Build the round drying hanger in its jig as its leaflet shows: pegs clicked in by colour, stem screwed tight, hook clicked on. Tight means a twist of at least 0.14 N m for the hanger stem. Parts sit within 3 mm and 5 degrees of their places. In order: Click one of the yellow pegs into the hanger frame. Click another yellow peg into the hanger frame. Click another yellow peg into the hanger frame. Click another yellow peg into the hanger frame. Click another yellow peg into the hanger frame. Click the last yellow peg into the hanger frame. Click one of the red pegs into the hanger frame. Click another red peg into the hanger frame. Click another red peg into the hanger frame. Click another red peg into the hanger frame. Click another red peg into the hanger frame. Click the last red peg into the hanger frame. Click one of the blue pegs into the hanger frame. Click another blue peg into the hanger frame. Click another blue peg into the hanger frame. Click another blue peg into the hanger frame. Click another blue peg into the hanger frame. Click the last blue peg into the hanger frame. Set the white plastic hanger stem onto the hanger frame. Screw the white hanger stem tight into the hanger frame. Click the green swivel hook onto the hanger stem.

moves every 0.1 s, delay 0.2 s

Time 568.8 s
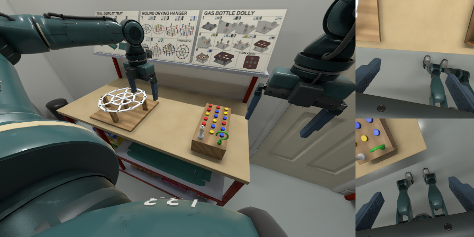C541 R561555307499600500585501447110e609528256 L464567365500600500585500447110e405510319 E532541

hold
R500497500 L500497500
R500490500e500491500 L500490500e500491500
R500482500e500482500 L500482500e500482500
R500478500e500478500 L500478500e500478500
R500479500e500479500 L500479500e500479500
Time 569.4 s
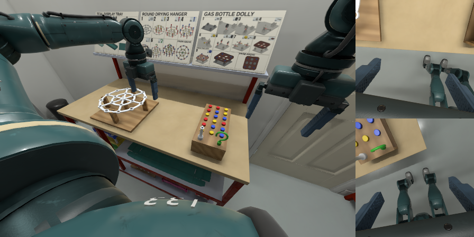C541 R561554307499600500585501447110e608528256 L464566365500600500585500447110e405511319 E532541

R500483500e501481500 L500483500e500481500
R500491500 L500491500e500488500
hold
L500500500
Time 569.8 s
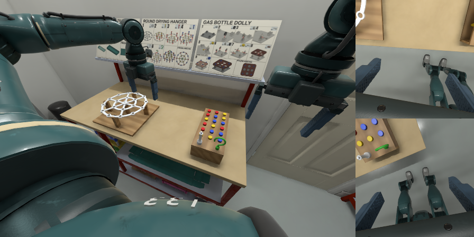C541 R561555307499600500585501447110e609528256 L464567365500600500585500447110e405510319 E532541

hold
hold
hold
B500502502
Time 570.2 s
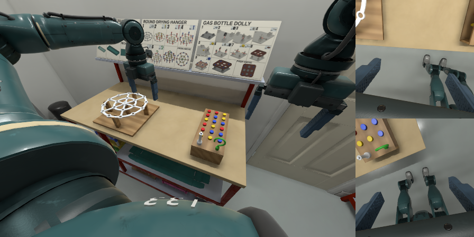C541 R561555307499600500585501447110e609527256 L464566365500600500585500447110e405510319 E532541

B501506505
B502511509
B503515512
B503520516
B503524520
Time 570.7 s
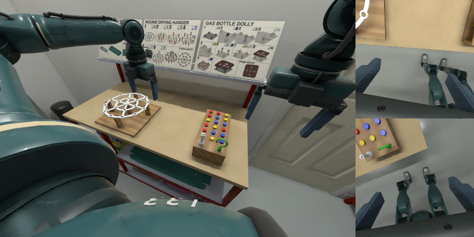C541 R561555307499600500585501447110e608527257 L464566365500600500585500447110e405510319 E532541

B504528523
B505531526
B505534528
B505536529
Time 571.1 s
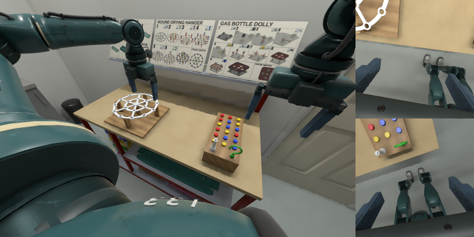C541 R561555307499600500585501447110e608527257 L464566365500600500585500447110e405510319 E532541

B505537530
B505538531
B505538532
B505537531
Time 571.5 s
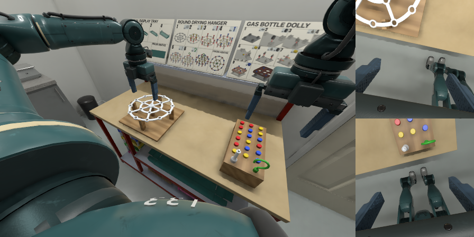C541 R561555307499600500585501447110e609527256 L464566365500600500585500447110e405510319 E532541

B505536530
B505534528
B505531526
B504528523
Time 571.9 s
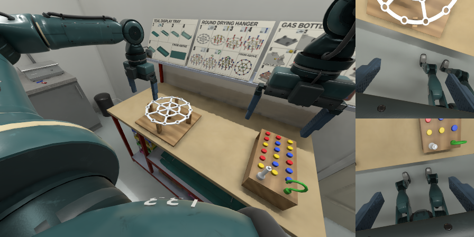C541 R561555307499600500585501447110e609527256 L464566365500600500585500447110e405510319 E532541

B503525520
B503521517
B503516514
B502512510
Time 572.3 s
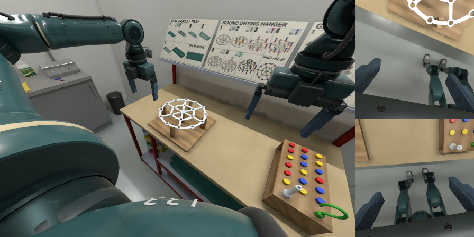C541 R561555307499600500585501447110e608527258 L465566365500600500585500447110e404510319 E532541

B501507506
B501503503
B502504504
B505509509
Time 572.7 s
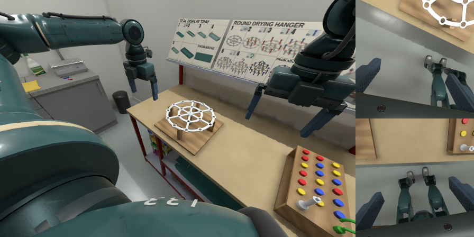C541 R561555307499600500585501447110e609527256 L465567365500600500585500447110e405510319 E532541

B509515515
B513521521
B515526526
B517530531
